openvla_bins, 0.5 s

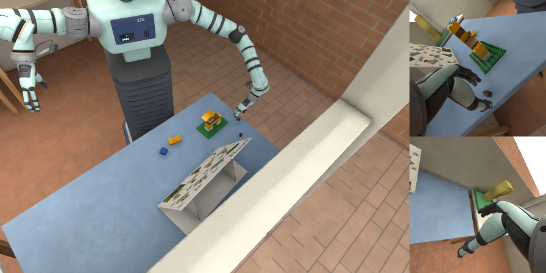R -536 -128 854, -5 55 83, 2 83 -55, 81, tips 13 -10 103, 18 89 104, 3 89 105. L 193 -121 1429, -6 55 83, 75 -53 40, 48, tips 13 -9 105, 18 -69 105, 3 -69 105. Camera 1156, 6 -55 -83

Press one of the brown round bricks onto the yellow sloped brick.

128 128 128 128 128 128 255 128 128 128 128 128 128 128 128 128 127 131 130 128 128 128 115 128 123 128 128 132 128 128 132 128
